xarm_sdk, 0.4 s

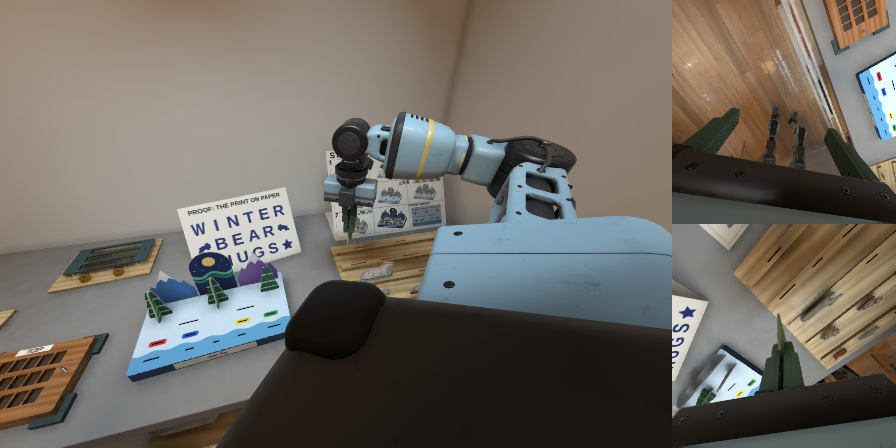R 317 -550 187, 0 1 -100, -98 -18 0, 2. L 493 125 331, 0 0 -100, 0 -100 0, 110. Base. Head -63 34. Camera 117 -79 539, 37 -74 -56, -89 -45 0
right.set_servo_cartesian([317.2, -550.0, 187.1, -179.8, 0.5, -79.4])
right.set_gripper_position(18)
left.set_servo_cartesian([493.5, 124.6, 330.9, 180.0, -0.1, 0.0])
left.set_gripper_position(850)
base.move(0.0, 0.0, 0.0)
head.move(-63.4, 34.0)

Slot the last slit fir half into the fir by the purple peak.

right.set_servo_cartesian([398.9, -465.1, 195.7, -179.5, 0.5, -60.2])
right.set_gripper_position(0)
left.set_servo_cartesian([493.6, 124.6, 330.8, 179.9, -0.1, 0.0])
